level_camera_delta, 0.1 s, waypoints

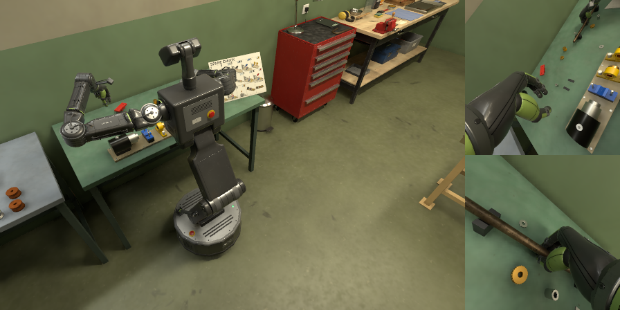R -343 1124 1793, 0 100 0, -62 0 78, 0, tips 16 42 123, 22 51 125, 5 46 123, -13 48 122, -28 59 109. L -685 824 1225, 0 100 0, 15 0 -99, 26, tips 15 -26 124, 24 -67 125, 6 -67 125, -10 -40 66, -21 -39 59. Base. Camera 1980, 0 71 71, 100 0 0

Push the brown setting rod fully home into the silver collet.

R499497501500499500500t503524489i497484492m500496497r501496498l501498499 L500500499500500500501t500500500i500500501m501500500r500500500l500500500 B500500500
